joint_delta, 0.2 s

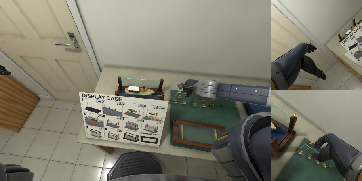R joints 77 90 -129 109 26 -41 89, 432 -361 939, 0 0 -100, 95 -30 0, 19, tips 15 30 125, 24 64 126, 7 64 125, -10 40 66, -21 39 60. L joints 92 68 -43 101 99 -95 -26, 381 406 1232, 18 -11 -98, -85 49 -21, 96, tips 15 12 123, 21 -106 124, 4 -106 125, -13 -107 122, -28 -104 102. Torso joints 690. Base. Head -9 56. Camera 102 -10 1539, 54 -8 -83, -15 -99 0

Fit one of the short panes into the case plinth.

R502484496492485499501500t500500500i500500500m500500500r500500500l500500500 B500500500
